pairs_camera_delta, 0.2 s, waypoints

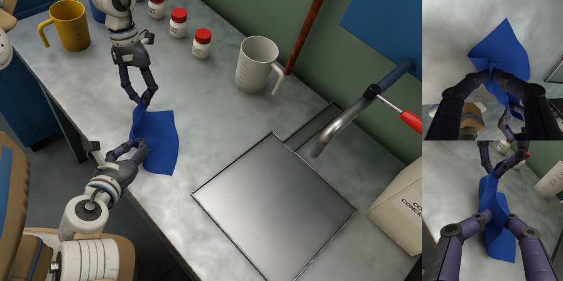R -169 6 709, 15 -53 84, 95 -17 -27, 0, tips 0 -7 146, 0 7 148. L -164 -97 774, 11 77 63, 90 20 -39, 0, tips 0 7 146, 0 -8 147. Camera 1490, 12 -53 -84

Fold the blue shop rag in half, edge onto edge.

R: position x=-27 y=+9 z=+23 rotation rx=-0.8 ry=+0.9 rz=+0.8 thumb thumb_x=+0 thumb_y=+33 thumb_z=-22 index index_x=+0 index_y=-47 index_z=-38 | L: position x=-27 y=+7 z=+24 rotation rx=-3.0 ry=-0.7 rz=+0.7 thumb thumb_x=+0 thumb_y=-32 thumb_z=-22 index index_x=+0 index_y=+44 index_z=-34
